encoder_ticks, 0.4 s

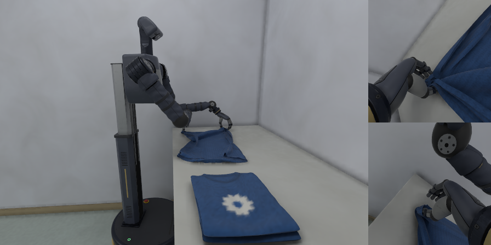R joints 36 -9 -91 78 53 -31 -21, 227 319 43, -6 35 -94, -17 92 35, 34, tips 15 22 124, 21 72 125, 4 72 125, -13 71 121, -27 74 109. L joints 12 28 4 81 46 -59 -31, 569 374 31, 9 -2 -100, -94 33 -9, 35, tips 15 -22 125, 21 -72 126, 4 -71 125, -12 -72 121, -28 -74 109. Torso joints 801. Base. Camera 378 -1178 447, -9 97 -23, 100 9 -2
2456,1940,1007,2938,2656,1694,1812,34,15,22,124,21,72,125,4,72,125,-13,71,121,-27,74,109,2187,2363,2088,2974,2575,1382,1696,35,15,-22,125,21,-72,126,4,-71,125,-12,-72,121,-28,-74,109,801,0,0,2048

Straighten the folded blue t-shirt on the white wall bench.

2483,1927,1049,3020,2575,1552,1934,35,15,22,124,21,72,125,4,72,125,-13,71,121,-28,74,109,2188,2373,2092,2997,2576,1361,1712,35,15,-22,125,21,-71,125,4,-71,125,-12,-72,121,-27,-74,110,801,0,0,2048
